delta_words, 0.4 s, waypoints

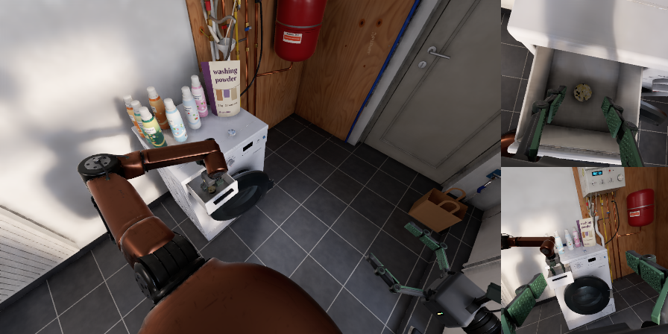R 352 522 177, -51 7 86, 86 -6 51, 138. L -190 835 554, -24 92 30, 78 -1 63, 70. Camera 1649, 0 79 62, 100 0 0

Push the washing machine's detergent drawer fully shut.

R right 0 L right 50 up 60 near 60 cw 1
